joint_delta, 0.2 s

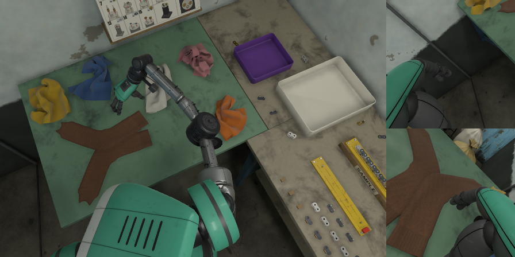R joints 82 22 -54 51 95 -93 -73, 605 -117 942, 0 0 -100, -15 99 0, 96, tips 15 -12 123, 23 106 124, 6 106 125, -10 40 66, -21 39 60. L joints -3 48 62 127 73 -109 -1, 325 472 1046, 1 -2 -100, -100 1 -1, 96, tips 15 12 123, 23 -106 124, 6 -106 125, -10 -40 66, -22 -39 59. Torso joints 230. Base. Camera -27 -108 2042, 35 -16 -92, -43 -90 0

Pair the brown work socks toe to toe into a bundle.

R500500500499500500499500t500500500m500500500r500500500l501500500 L545487439470488517497500t500500500i499500500m500500500r500500500l500500501 B500500500
